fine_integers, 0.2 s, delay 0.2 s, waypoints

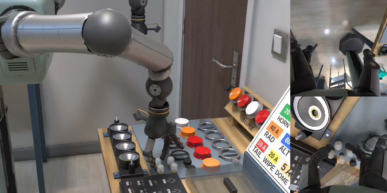R 455 -269 40, 0 0 -100, 69 72 0, 33, tips 0 -26 145, 23 99 132, 0 25 146, -23 98 134. L 447 318 194, 0 0 -100, 0 -100 0, 126, tips 0 76 145, 23 -100 131, 0 -74 147, -23 -100 131. Base. Camera 305 -1280 646, 10 92 -37, 99 -11 1
45476,-26894,4006,11688,29142,10,3301,0,-2608,14450,2303,9893,13241,0,2463,14618,-2303,9755,13356,44666,31776,19406,-31409,-3,34,12610,0,7555,14499,2303,-10019,13136,0,-7406,14654,-2303,-10019,13136,0,0,0

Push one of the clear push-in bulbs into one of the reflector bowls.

45495,-26911,3994,11701,29137,21,2205,0,-1986,14448,2303,10232,12929,0,1814,14618,-2303,10219,12939,44665,31835,19389,-31409,-6,19,12610,0,7575,14486,2303,-10341,12816,0,-7407,14654,-2303,-10341,12817,-77,64,4
